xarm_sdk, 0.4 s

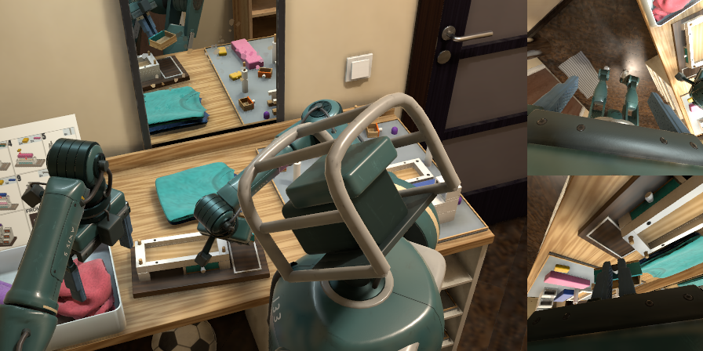R 401 -300 129, 8 -51 -86, 99 15 0, 10. L 406 95 435, 0 0 -100, 0 -100 0, 110. Base. Camera -135 588 1205, 35 -67 -65, -89 -45 -1
right.set_servo_cartesian([401.0, -300.0, 128.6, 179.9, 31.1, 98.8])
right.set_gripper_position(80)
left.set_servo_cartesian([405.5, 94.8, 435.0, -180.0, 0.0, 0.0])
left.set_gripper_position(850)
base.move(0.0, 0.0, 0.0)

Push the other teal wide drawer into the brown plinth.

right.set_servo_cartesian([443.0, -212.2, 141.9, 180.1, 30.7, 112.7])
right.set_gripper_position(3)
left.set_servo_cartesian([405.8, 95.3, 434.6, -180.0, 0.0, 0.1])
base.move(0.0, -0.2, 0.0)
